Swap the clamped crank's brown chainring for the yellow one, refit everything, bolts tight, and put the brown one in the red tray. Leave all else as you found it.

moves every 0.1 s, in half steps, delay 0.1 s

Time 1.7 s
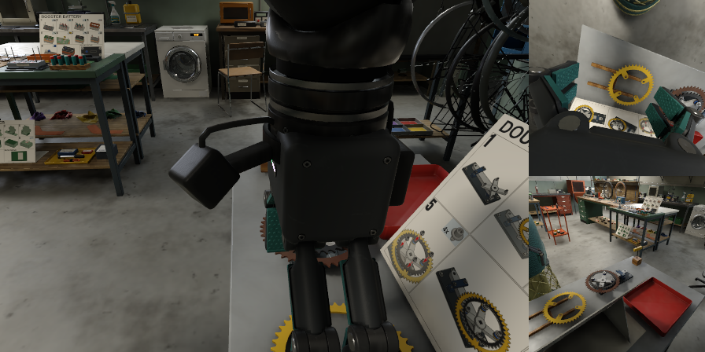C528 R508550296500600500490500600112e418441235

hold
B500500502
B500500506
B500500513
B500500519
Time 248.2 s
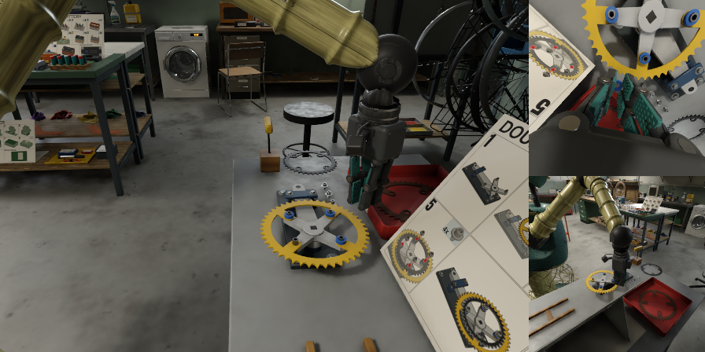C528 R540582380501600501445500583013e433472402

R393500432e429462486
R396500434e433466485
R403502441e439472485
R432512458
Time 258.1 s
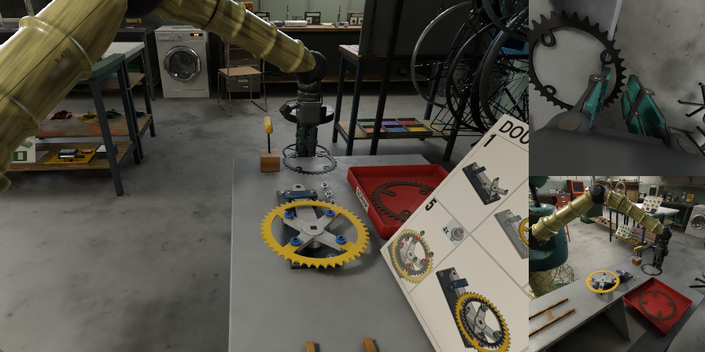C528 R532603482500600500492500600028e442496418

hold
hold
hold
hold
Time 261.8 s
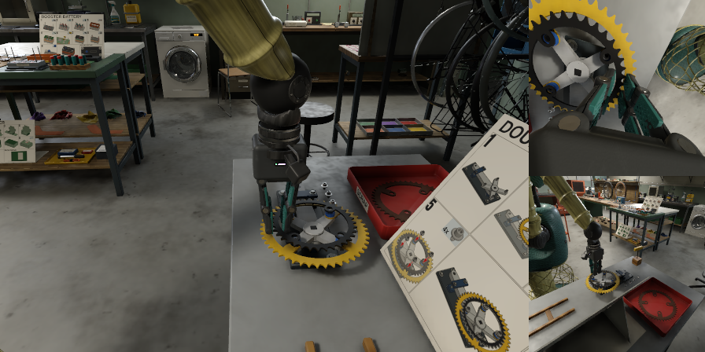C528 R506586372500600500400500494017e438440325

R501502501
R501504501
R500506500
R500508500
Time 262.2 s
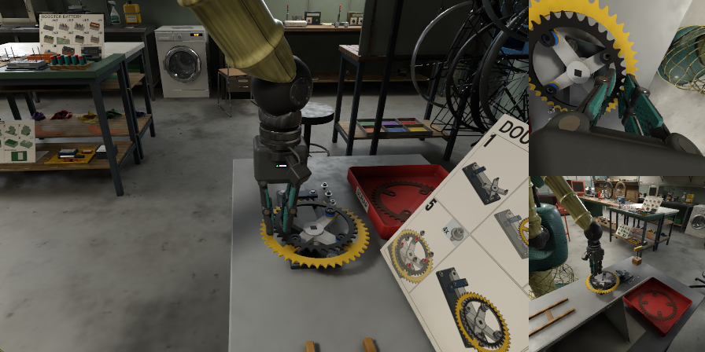C528 R506587372500600500400500494017e439441325

R500506500
R499498501
hold
R500498500
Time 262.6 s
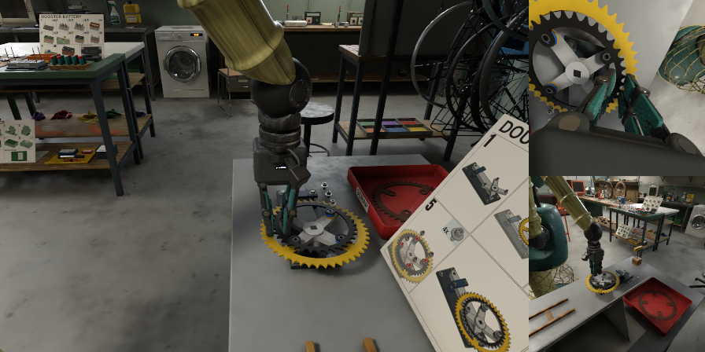C528 R506587372500600500400500494017e439441326

hold
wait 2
R499500501500500500515
R499500501500502500511
hold
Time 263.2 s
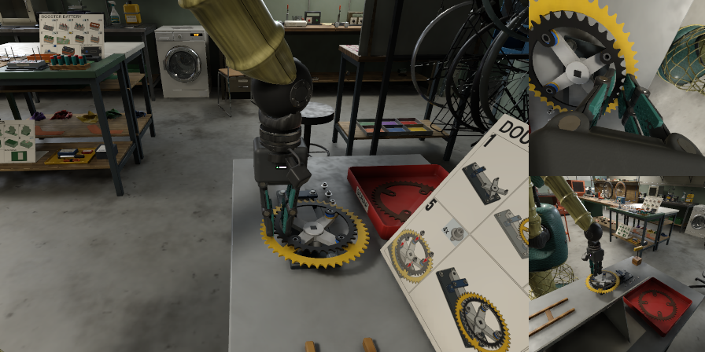C528 R506587372500600500400500494022e439441326

hold
R499494499
R500480500e480494503
R506468506500508500494e466490523
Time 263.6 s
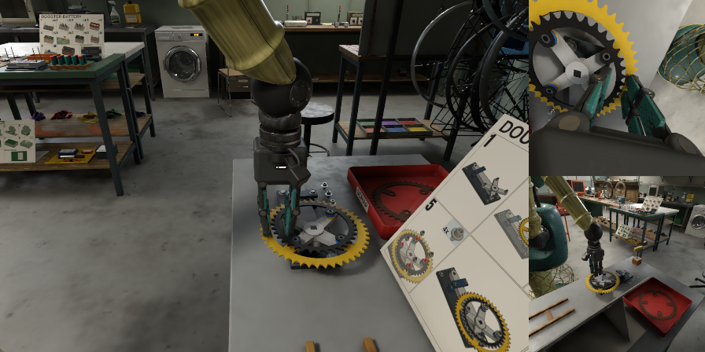C528 R506587372500600500400500495028e439441326

R520466522500534500500e469494554
R541474546500564500500
R567486572500586500500
R583496590500596500500
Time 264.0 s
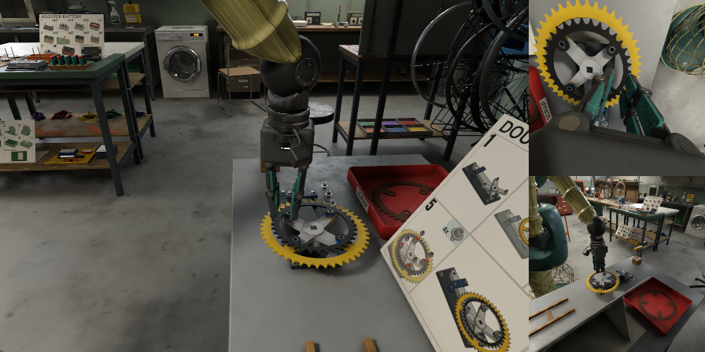C528 R513580379500600500404500529022e434442344

R589500595500600500500
R589502593500602500500
R586502590500602497500
R576516583500594497500
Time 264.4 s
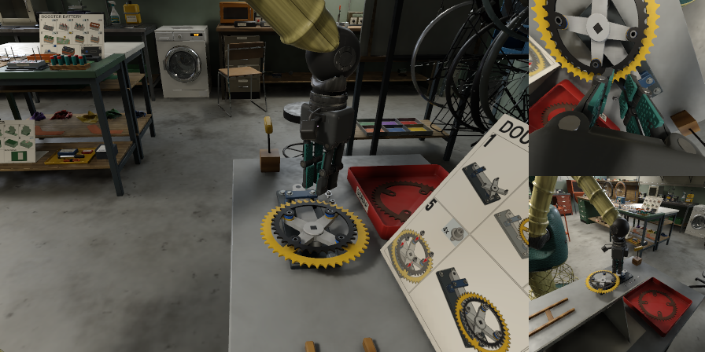C528 R532580399499600500451500587022e438455376

R553550560501568499500e529572593
R531576531501540499500
R514572508501518499500
R503548500
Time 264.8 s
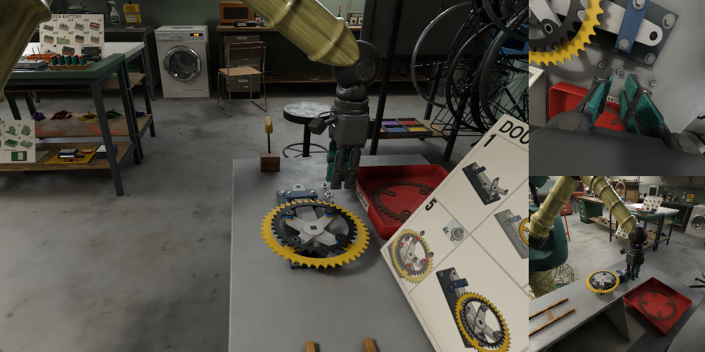C528 R542589410499600499492501600022e443467390

R496522496
R497504497
hold
hold
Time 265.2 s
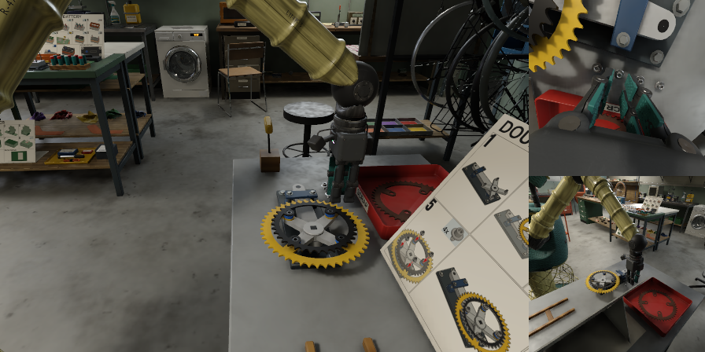C528 R542596410500600500494500600022e446469391

hold
hold
hold
R499498499
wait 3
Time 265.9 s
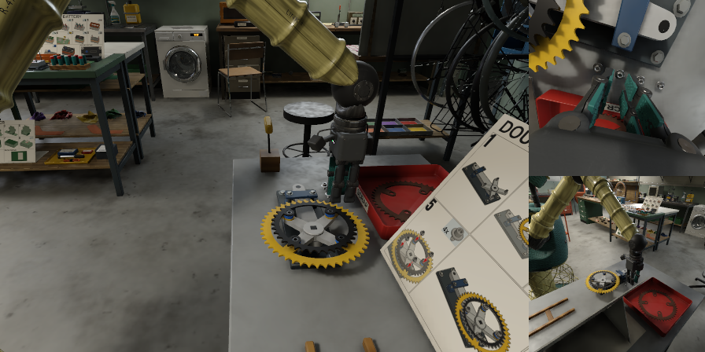C528 R542596410500600500494500600022e446469390

R500512500
R499522501
R499518501
hold
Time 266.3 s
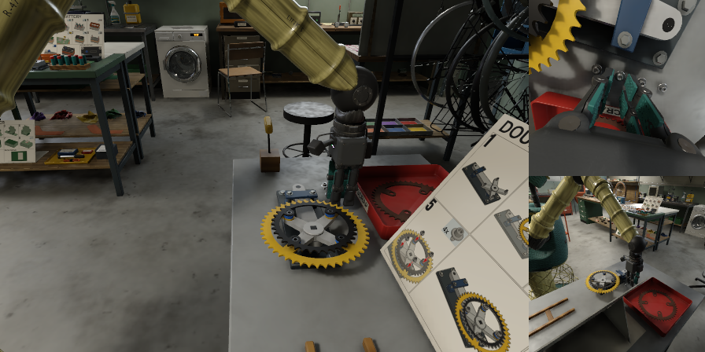C528 R542599410500600500494500600022e447470391

hold
hold
R500500500500500500486
hold
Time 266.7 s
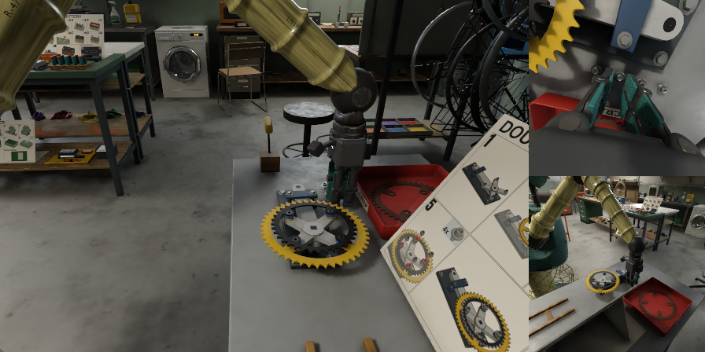C528 R542599410500600500494500600018e447470391

hold
hold
R499496501
R500472500500500500497
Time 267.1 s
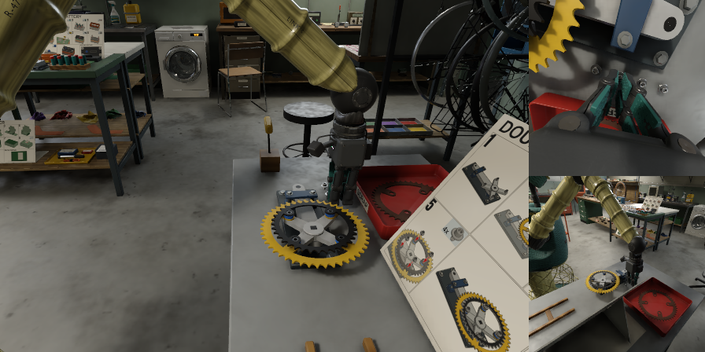C528 R542599410500600500494500600008e447470391

R500444500500498500506
R499416496500488500500e469468478
R496402490500472500500e469458464
R493426476500440500500
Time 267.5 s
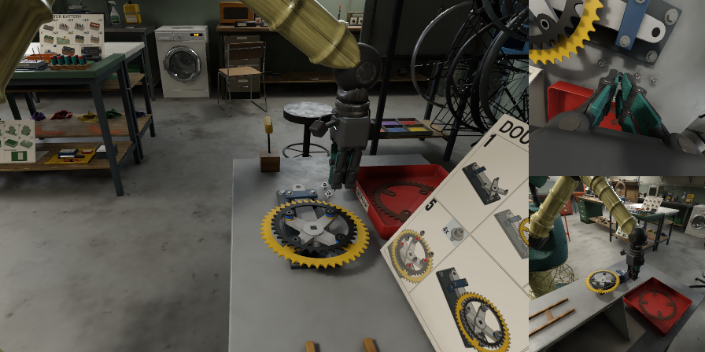C528 R542585410500600500487500599008e443465388

R488462461500408500500
R485490455499394501500
R484498453499390501500
R481498453500390500500
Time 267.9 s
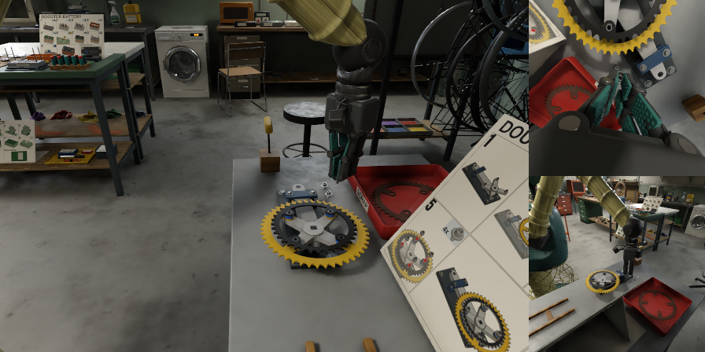C528 R540578401500600500427500568008e444455369

R480498452500392500500e530474384
R478498448500392500500e530482384
R478500445500392500500e531488377
R480500441500392500500
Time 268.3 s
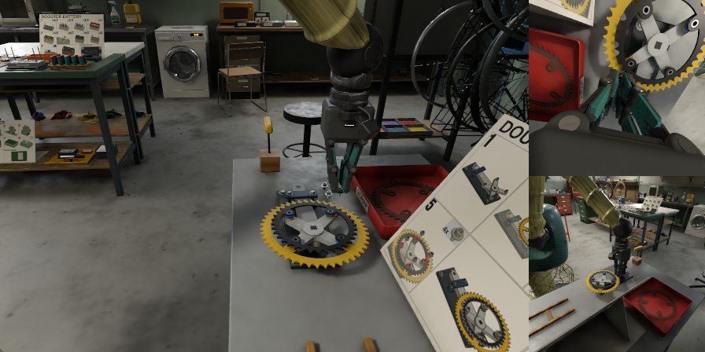C528 R535578389500600500402500482008e453448336

R481500439500394500500
R483500446499406501500
R487500453499420501500e513506421
R488498458499428499500e481490479
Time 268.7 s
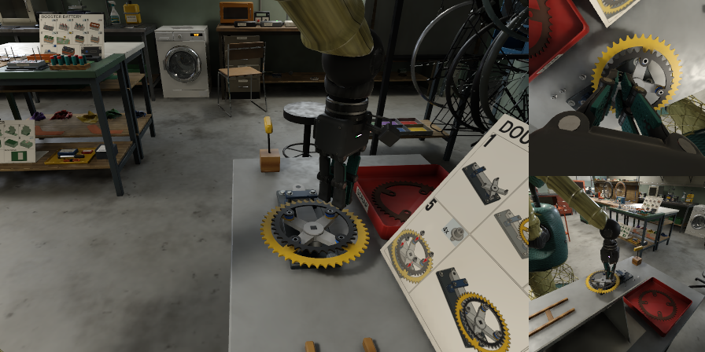C528 R531578377500600501438500421008e459449312

R488498458499428499500e459478519
R490498456499428499500e456478533
R491502455499430501500e465482527
R495518462499444501500e489494511
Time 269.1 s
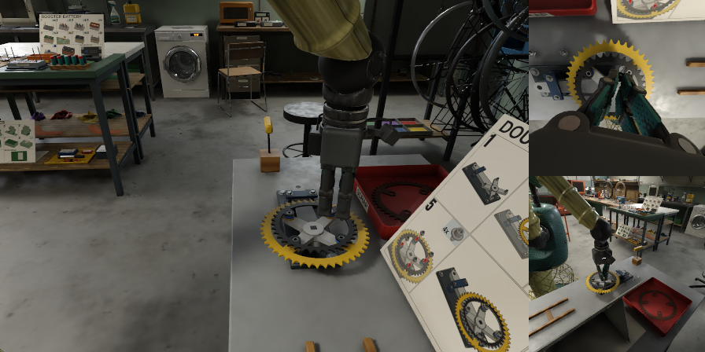C528 R529578367500600500488500401008e450445315

R498528473500460500500e510504496
R498522487500478500500e511506494
hold
hold
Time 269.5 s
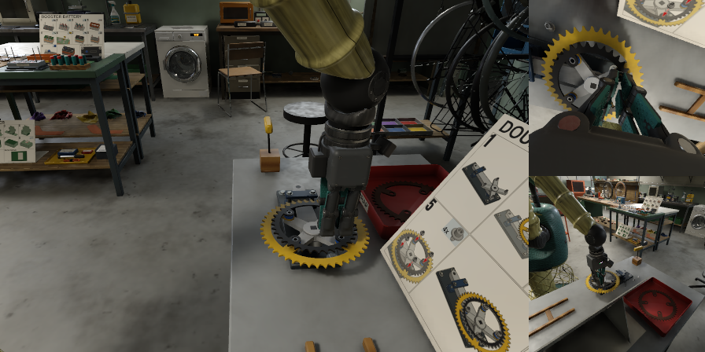C528 R529582363500600500507500400008e452446315

R499498501
hold
hold
R497502500
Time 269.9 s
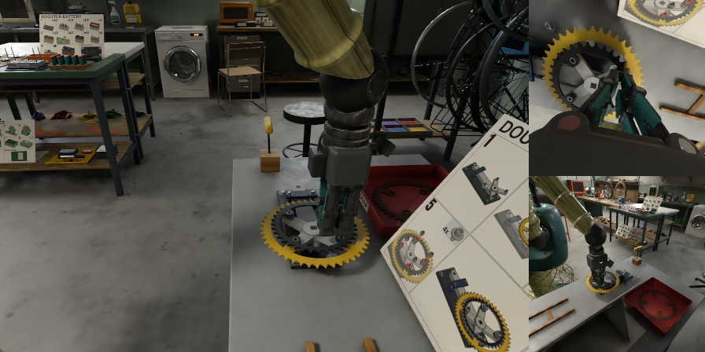C528 R529582363500600500507500400008e452446315

R497504500
R497504500
R497504500
R497506500
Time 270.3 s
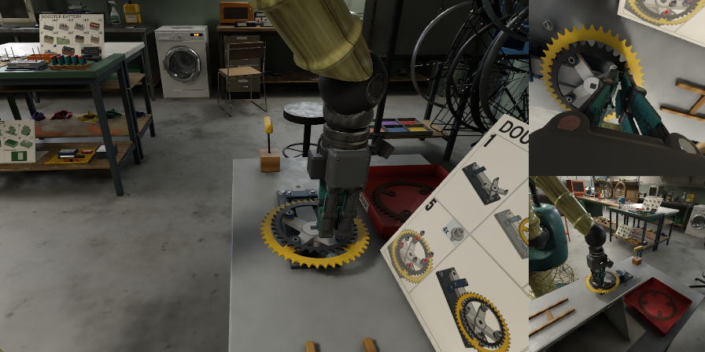C528 R529583363500600500507500400008e452446315

R499506499
R500506500
R497506500
R499498499
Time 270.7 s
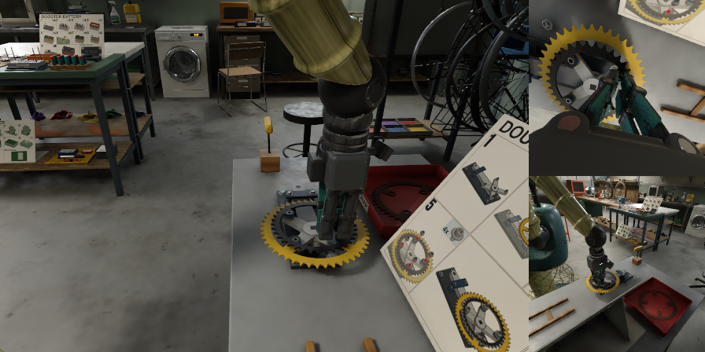C528 R529584364500600500507500400008e453446315

hold
hold
hold
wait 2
R499498504500534500500
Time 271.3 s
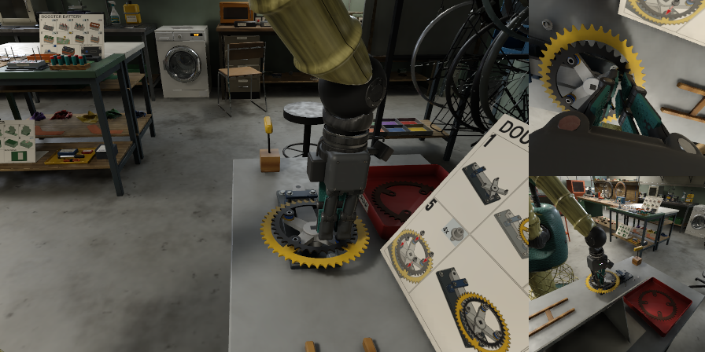C528 R529584364500600500507500400008e453446315

R499498507500570500500
R502498513497596500500e466490604
R504498513497610500500e462496625
R509498511497616500500e462504625
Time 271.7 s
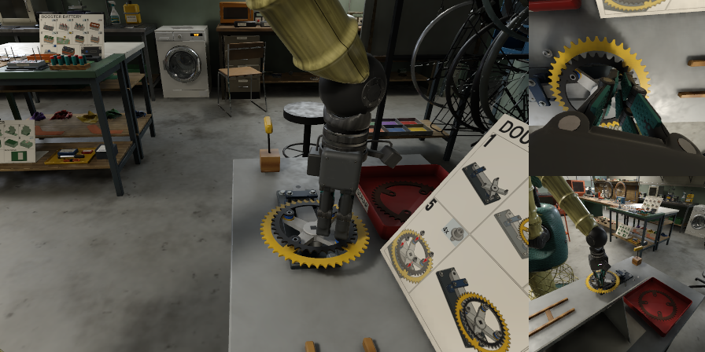C528 R529584365500600501463501407008e449445327

R511498508499618499500e464512622
R513498504499618499500e467518622
R514498503499618499500e471526620
R514498500497618500500
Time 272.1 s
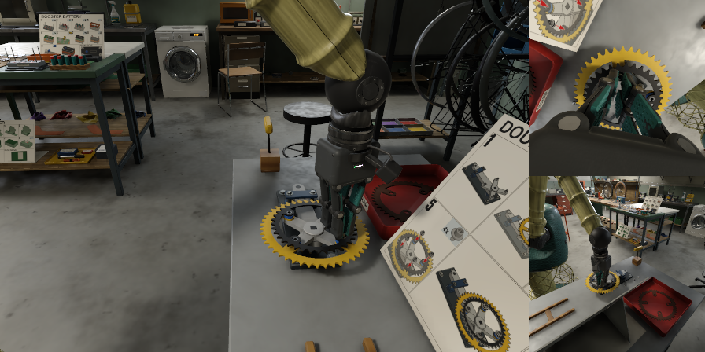C528 R532584368499600501402500480008e441448358

R513498496496618499500
R513498493496618499500e478546611
R511498489497618500500e483552606
R508498486499618499500e485556601
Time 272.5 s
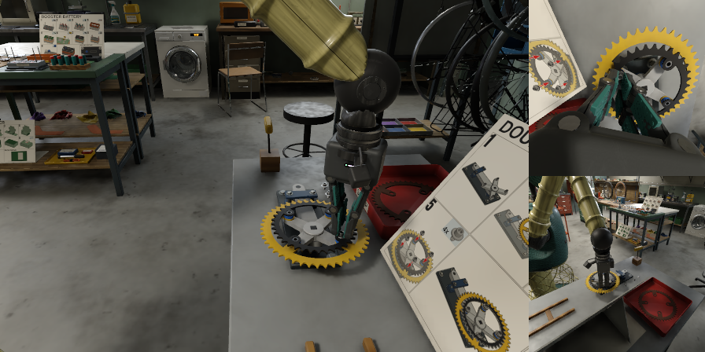C528 R535584367500600501423499563008e438458380

R504500484497618500500e488560595
R501500484497616500500e489562588
R500500483497616500500e491564584
R494500483497618500500e492566576
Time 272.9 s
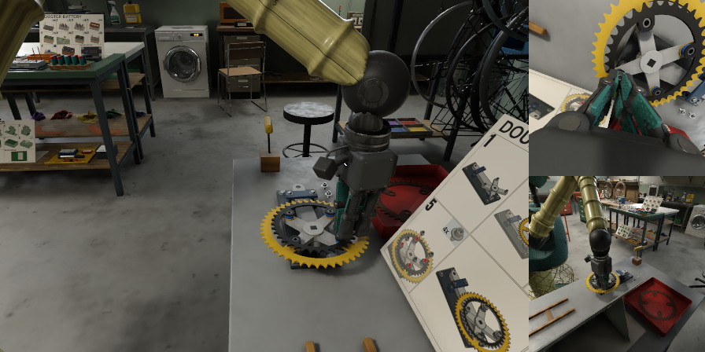C528 R536584364500600501500499600008e436470398

R493500485497618500500e492566571
R489500486497616500500e492566565
R487500487499616501500e492566562
R484500490499614501500e492564557
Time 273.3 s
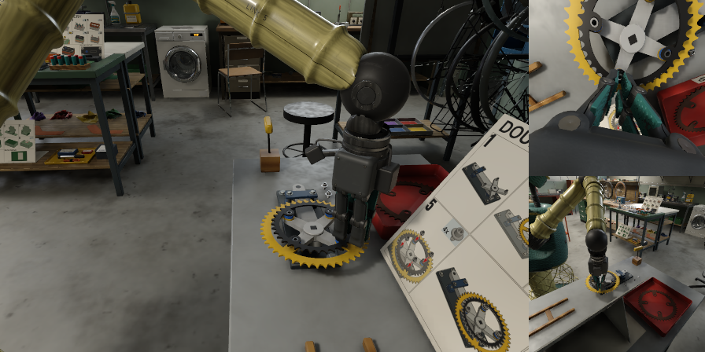C528 R535584361501600501578499563008e434483411

R484500493497612503500e492562551
R483500497497612503500e492562548
R483500500499612501500e489560545
R484498504499610501500e490558541
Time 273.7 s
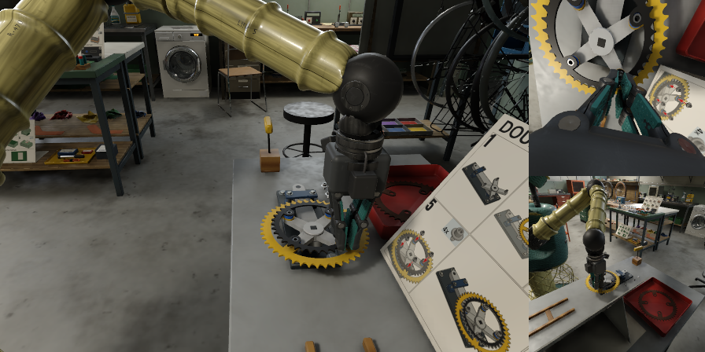C528 R532584360500600501599500483008e432496421

R486498506499608501500e490556538
R487498507499594501500e490548530
R492500506500578500500e493536521
R493500504500550500500e499526513
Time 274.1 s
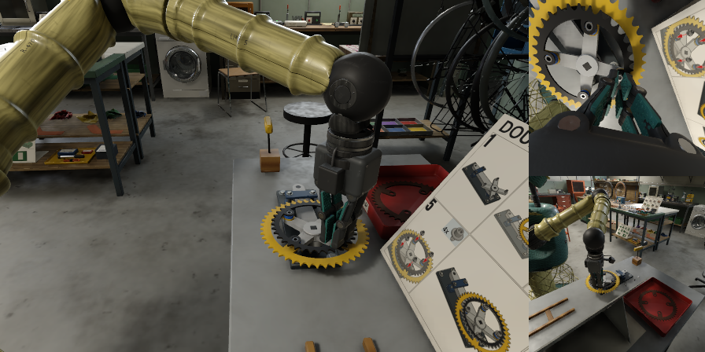C528 R530584361500600500566500425008e431504427

R496500501500520500500
hold
R497498497499500501500
hold
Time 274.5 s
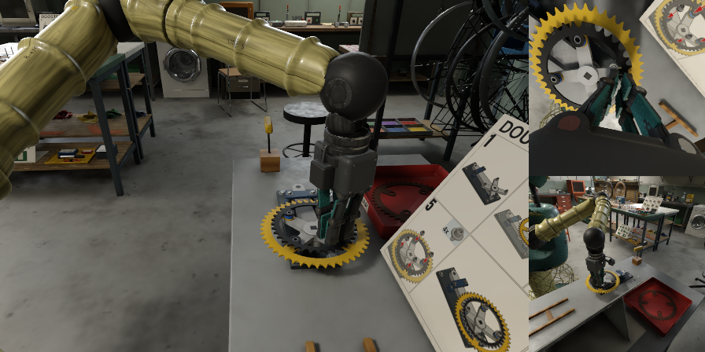C528 R529584362501600500547500412008e430508429

R497500497500500500515
R500500497500478500509
R504500496500444500500
R508500494500418500500e508462477
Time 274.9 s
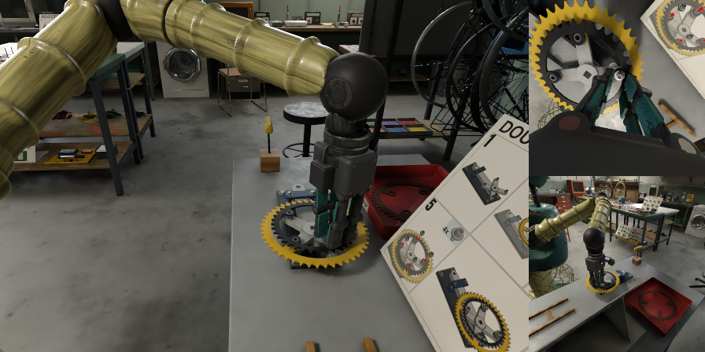C528 R529584362500600500557500418017e431504427

R511500491500402500500e512460473
R511500494500394500500e510452467
R511498497500392500500e508446463
R513498498500390500500e508446460
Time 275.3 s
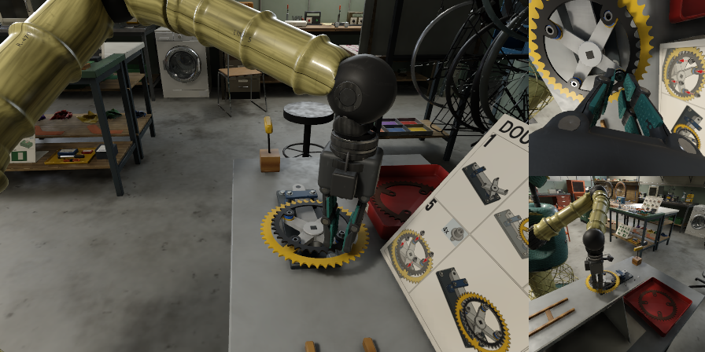C528 R531585360500600500595500469017e433497422

R514498503499390499500e507444459
R513500504499390499500e505444455
R510498507500386500500e507442450
R509498511500384500500e505442446
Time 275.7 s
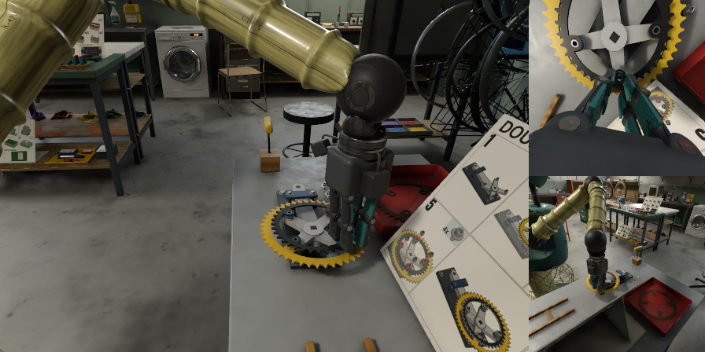C528 R535585361500600500581500559018e435482410

R507498513500384500500e505442443
R503498514500384500500e505442438
R500498514500384500500e504440433
R499498516500384500500e505442429
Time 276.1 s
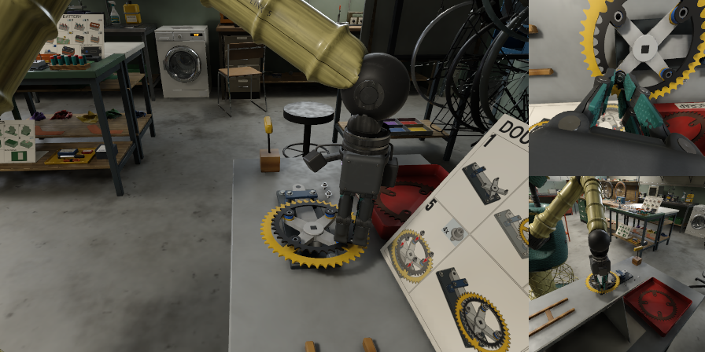C528 R536585364500600500505500600017e436469397

R496498516500384500500e506444422
R493498513500384500500e506444417
R489498509500384500500e509446411
R487498507501384501500e512450408
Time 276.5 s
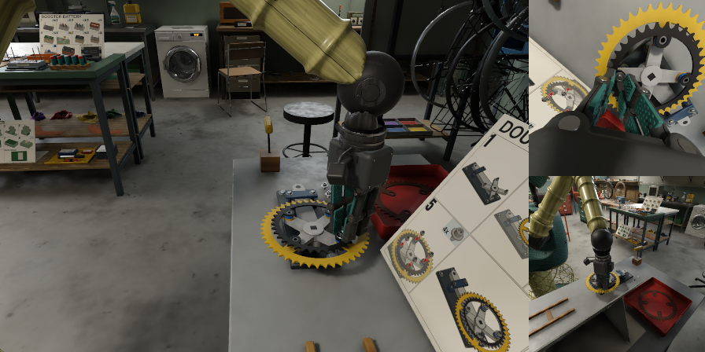C528 R535585366500600499426501567017e437457379

R486498506501384501500e515456402
R483500503500384500500e516460395
R483500497500384500500e519464392
R484498496501386501500e524472389
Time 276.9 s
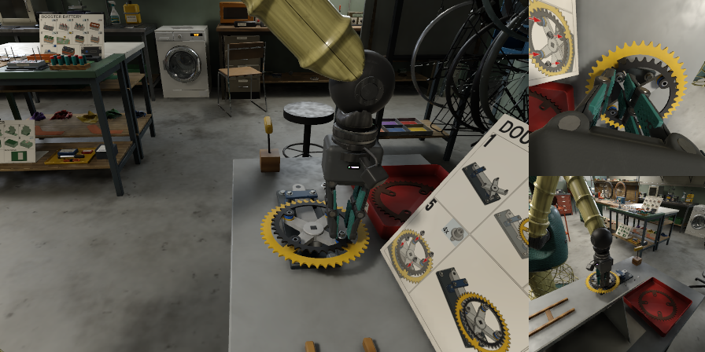C528 R532585367500600499401500485017e441448357

R487498493501386501500e529478388
R490500490500384500500e530486387
R491500489500384500500e533494384
R493498487500392500500e532502391
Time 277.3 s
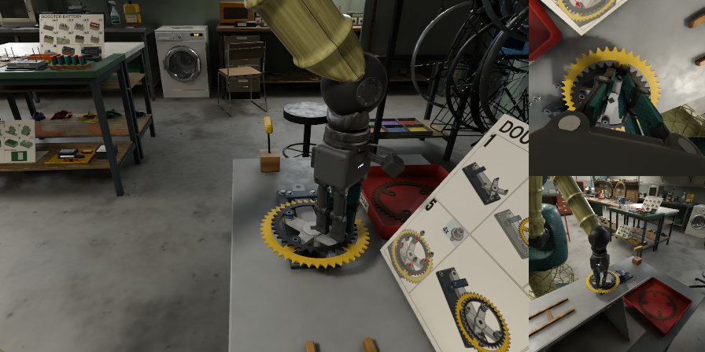C528 R529585366500600500449500414017e448445332

R497498489500412500500e529504411
R499500493500438500500e523506436
R497500497500468500500
R497500500
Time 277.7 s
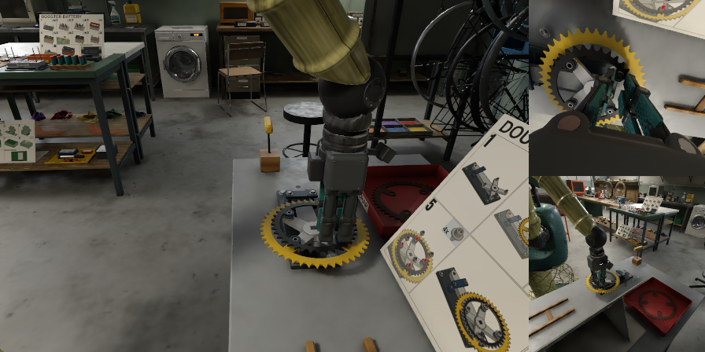C528 R529585364500600500506500400017e453446317

hold
hold
R500500506500534500490e486496537
R502498510501572501500
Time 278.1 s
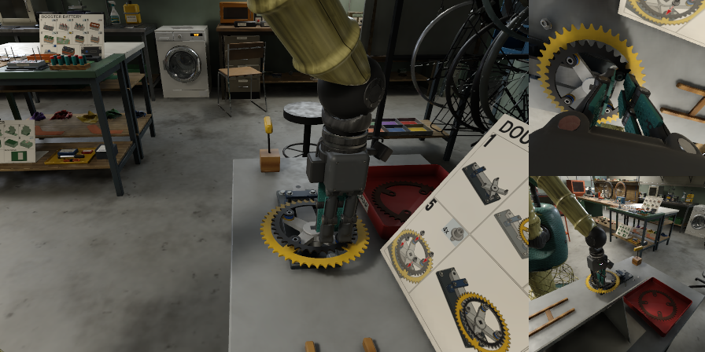C528 R529585364500600500504500400017e451446320

R502498516500596500500e470494596
R503498511500610500500e463498615
R507498510500616500500e464506619
R510498510499618499497e469514618
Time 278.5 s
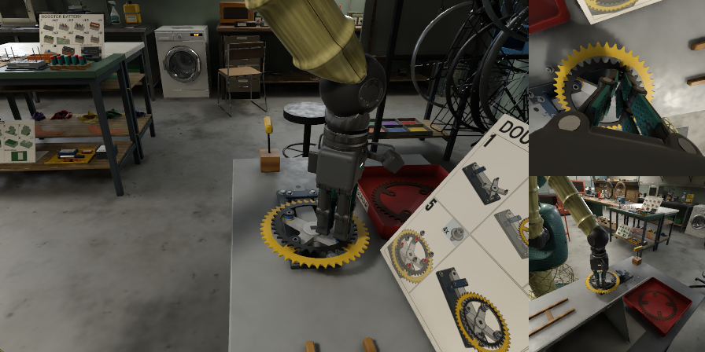C528 R530585366500600501435500424009e445445342

R511500506499618499500e471520618
R513500501499618499500e474528615
R513500498499616501500e477536612
R513500496499616501500e480544612
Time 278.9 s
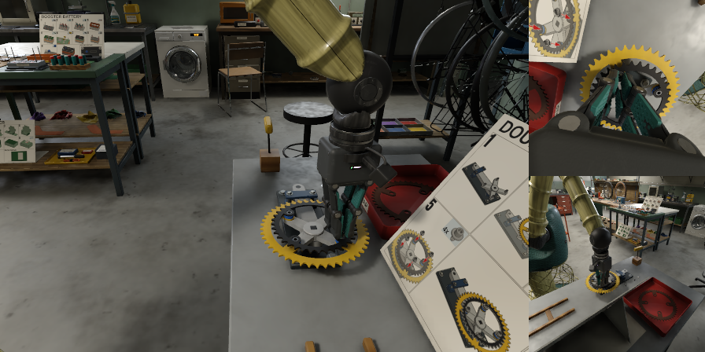C528 R533585368500600501400500503008e440451366

R511500491497618500500e481548608
R510498490496618499500e484552602
R507500487497616500500e487556596
R504500484497616500500e489560591
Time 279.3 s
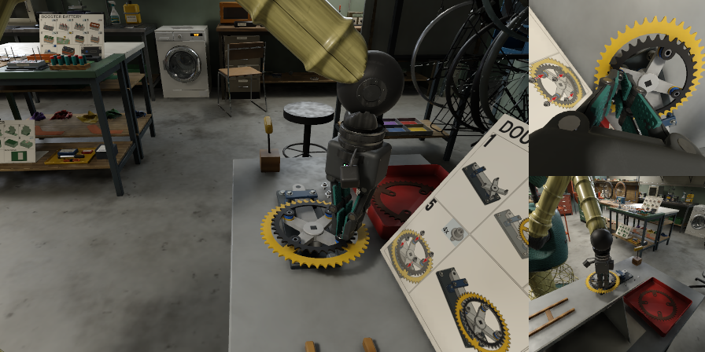C528 R536585366500600501439499579008e437462387

R501500484497616500500e489562585
R498500484497616500500e492564579
R496500484497618500500e494566575
R493500485497618500500e494566569
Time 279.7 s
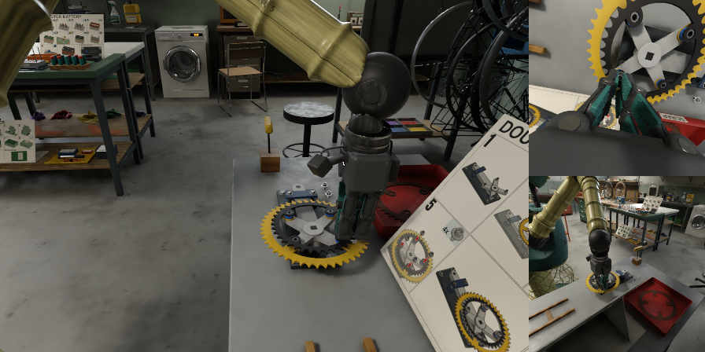C528 R536585363500600501522499597008e436474403

R490500487497616500500e493564564
R489500489499614501500e493564558
R486500492499612501500e492564554
R484500496497612500500e491562550
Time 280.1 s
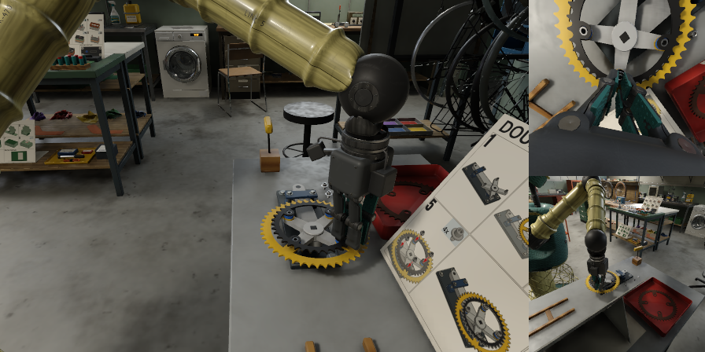C528 R535585361500600501584499554008e435484412

R484500499497612500500e489558545
R484500502499610501500e492558543
R484500504499608501500e493558538
R487500507499606501500e492554534
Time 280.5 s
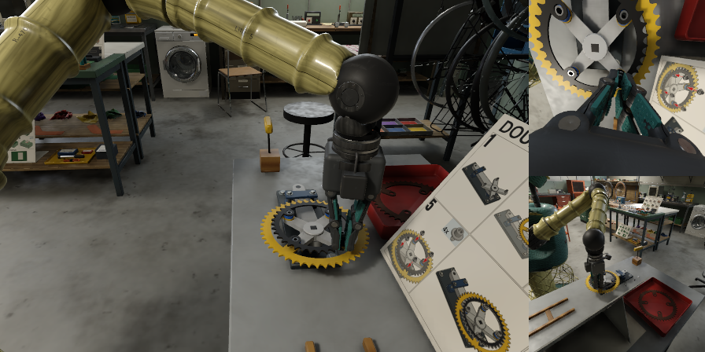C528 R532585360501600500596500473008e433497422

R489500509500596500500e493548527
R493500507500578500500e496540521
R494500506499550501500
R497500503499520501500
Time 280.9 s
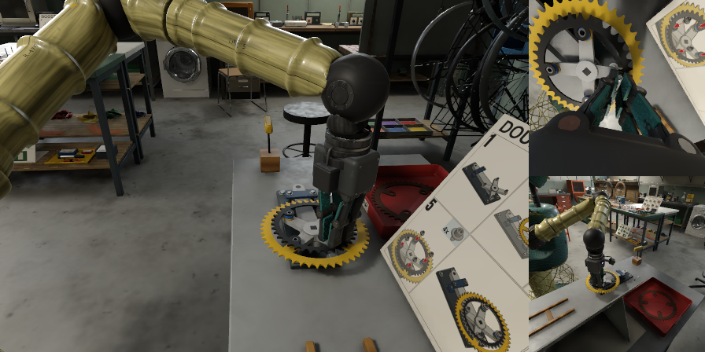C528 R529585362501600500551500414008e431508429

hold
hold
R501500496500464500509
R504500493501430501500e508466480
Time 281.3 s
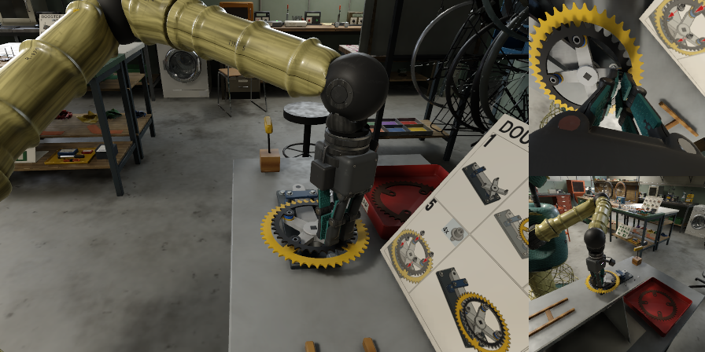C528 R529585362500600499550499413008e431507428

R507500490501408501500e511458474
R511500491500398500500e510452470
R513498496500394500500e508448466
R513498498500390500500e508446463
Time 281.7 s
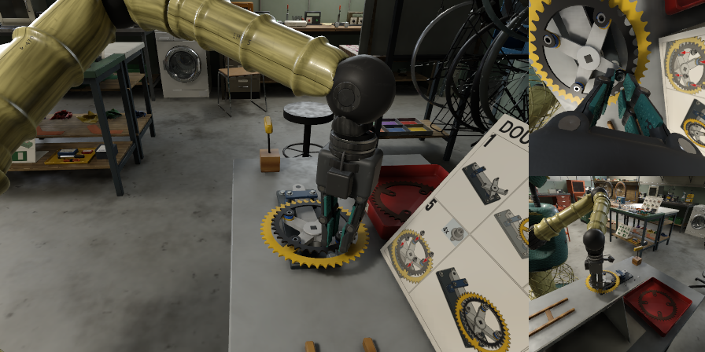C528 R531585360500600500594500467017e433497422

R514498500501390499500e508444460
R513498501501390499500e507444456
R511498506500388500500e507444453
R511498508500386500500e505444452
